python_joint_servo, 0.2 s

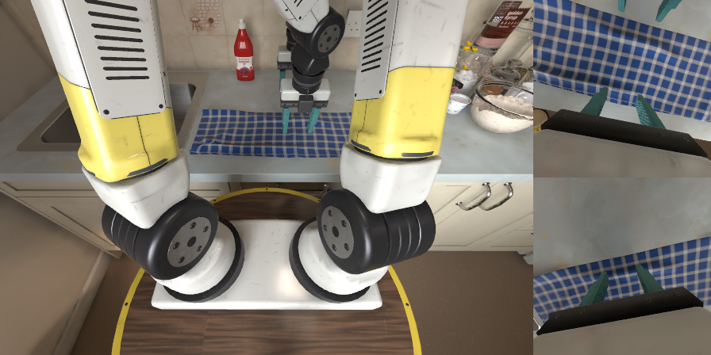R joints -16 28 -7 98 -7 55 13, 598 -87 996, 0 0 -100, 0 -100 0, 60. L joints -31 17 12 124 -26 41 62, 429 -88 998, 17 0 -98, 0 -100 0, 60. Head 0 52. Camera -61 0 1395, 61 0 -79, 0 -100 0
right.servo_j([-0.279, 0.496, -0.130, 1.716, -0.123, 0.956, 0.234])
right.gripper.move(0.060)
left.servo_j([-0.548, 0.298, 0.202, 2.160, -0.458, 0.718, 1.078])
left.gripper.move(0.060)
head.move(0.002, 0.908)

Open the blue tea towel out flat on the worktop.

right.servo_j([-0.270, 0.529, -0.130, 1.738, -0.123, 0.901, 0.230])
left.servo_j([-0.553, 0.338, 0.195, 2.191, -0.505, 0.656, 1.129])
